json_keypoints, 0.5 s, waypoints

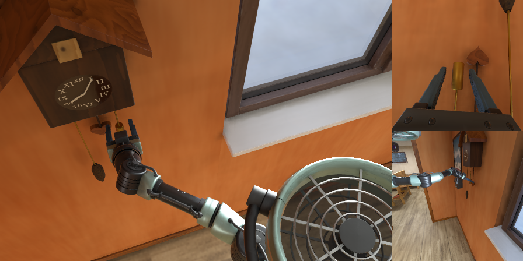R 692 -410 1471, 59 -63 -50, 73 68 0, 50. Camera 262 14 2452, 21 -45 -87, -90 -44 1
{"arm": {"points": [621.0, -334.2, 1530.6, 666.7, -434.1, 1470.8, 717.8, -386.2, 1470.8]}}

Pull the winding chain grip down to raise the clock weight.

{"arm": {"points": [621.1, -333.8, 1530.5, 681.7, -419.7, 1470.8, 703.1, -399.7, 1470.8]}}
